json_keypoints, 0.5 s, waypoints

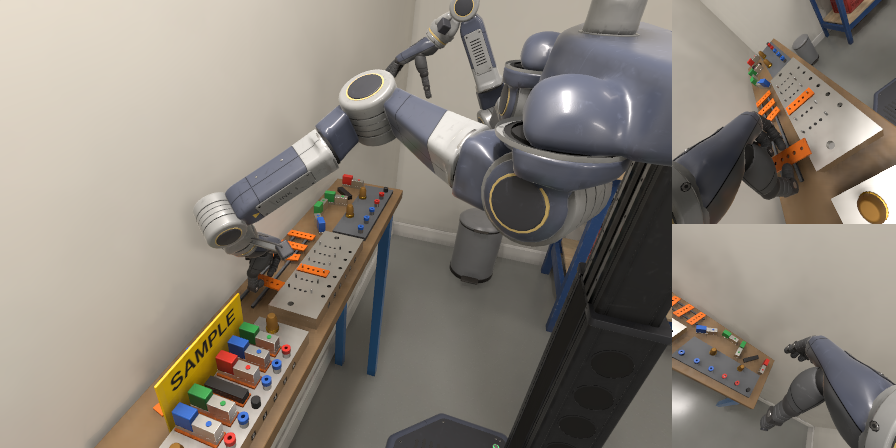R 374 -434 324, 0 0 -100, 100 0 0, 96, tips 15 -12 123, 21 106 124, 4 106 125, -13 107 122, -28 104 102. L 515 109 47, 9 -1 -100, 3 100 0, 13, tips 17 -22 106, 18 -57 108, 6 -43 65, -10 -41 58, -21 -40 53. Base. Camera 156 661 581, 30 -80 -52, -93 -36 2
{"right": {"points": [374.5, -434.3, 444.1, 316.2, -434.1, 324.2, 432.2, -434.1, 324.0], "thumb": [15.0, -12.0, 123.1], "index": [21.1, 105.6, 124.2], "middle": [3.9, 106.2, 125.3], "ring": [-12.5, 106.7, 121.6], "little": [-28.2, 104.4, 102.2]}, "left": {"points": [504.2, 109.7, 166.7, 515.4, 125.7, 47.1, 514.5, 92.2, 47.2], "thumb": [16.5, -21.7, 106.4], "index": [18.5, -57.0, 107.7], "middle": [6.5, -43.5, 65.3], "ring": [-9.7, -41.0, 58.4], "little": [-21.4, -40.1, 52.9]}, "base": [0.0, 0.0, 0.000]}

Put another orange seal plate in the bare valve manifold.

{"right": {"points": [374.2, -434.4, 444.0, 316.1, -434.3, 324.0, 432.1, -434.3, 323.9]}, "left": {"points": [464.3, 46.9, 159.1, 466.0, 62.1, 39.2, 466.1, 31.9, 39.1], "thumb": [16.1, -23.0, 105.3], "index": [19.6, -53.3, 105.5], "middle": [6.5, -44.5, 64.3], "ring": [-10.7, -42.0, 57.4], "little": [-21.1, -40.2, 52.5]}, "base": [0.3, -0.7, 0.001]}
